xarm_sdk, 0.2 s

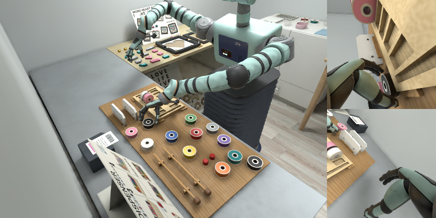R 492 -383 182, 0 0 -100, 100 0 0, 68, tips 13 -1 105, 20 80 105, 6 79 105. L 660 -26 33, 61 35 -71, -50 86 0, 65, tips 13 -1 105, 20 -78 105, 5 -79 105. Base. Camera 1026 654 704, -44 -65 -62, -80 59 -6
right.set_servo_cartesian([491.8, -383.2, 181.7, -180.0, 0.0, 90.0])
right.set_gripper_position(715)
right.move_thumb(12.7, -0.8, 104.7)
right.move_index(20.5, 79.6, 105.5)
right.move_middle(5.6, 79.4, 105.4)
left.set_servo_cartesian([660.0, -25.9, 32.6, -179.8, 45.0, -149.7])
left.set_gripper_position(684)
left.move_thumb(12.9, -1.0, 105.0)
left.move_index(19.6, -77.6, 105.3)
left.move_middle(5.4, -79.3, 105.2)
base.move(0.0, 0.0, 0.0)

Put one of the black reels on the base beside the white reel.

right.set_servo_cartesian([491.9, -383.2, 181.9, -180.0, 0.0, 90.0])
right.set_gripper_position(712)
right.move_index(20.4, 79.8, 105.4)
right.move_middle(5.6, 79.9, 105.4)
left.set_servo_cartesian([661.8, -25.5, 26.8, -179.7, 45.0, -149.7])
left.set_gripper_position(610)
left.move_thumb(12.9, -4.8, 105.0)
left.move_index(19.6, -73.7, 105.3)
left.move_middle(5.4, -75.7, 105.2)
